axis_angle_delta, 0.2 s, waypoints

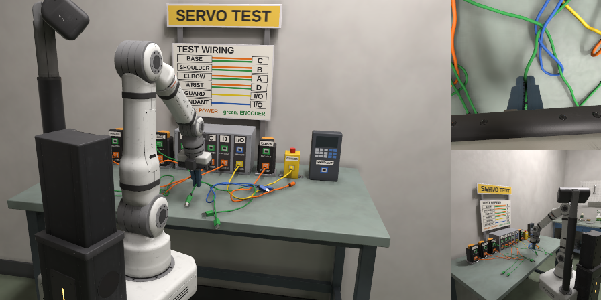R 409 55 69, 19 3 -98, 15 -99 0, 4. Base. Camera -670 -654 557, 84 47 -27, 49 -87 2

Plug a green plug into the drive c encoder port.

position: 0.3 0.7 -0.6; rotation: 0.00 0.00 -1.00 15.5; gripper: 0.0
base: -0.1 0.0 0.0
